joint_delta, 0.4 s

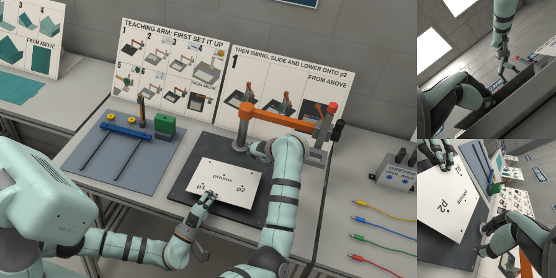R joints 66 41 -4 70 93 -99 -35, 695 -285 936, 42 -14 -90, 32 95 0, 31, tips 13 18 104, 17 62 106, 4 61 105. L joints 60 -8 -69 55 -63 -87 141, 562 -183 868, 97 -21 -9, -8 2 -100, 0, tips 14 -34 104, 18 -42 105, 3 -42 104. Torso joints 165. Base. Camera -84 -341 1753, 69 20 -70, 33 -94 6

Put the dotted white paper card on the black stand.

R500500500500500500500501t500500500i500500500m500500500 L499514496517500508498500t505467480i497525486m501511494
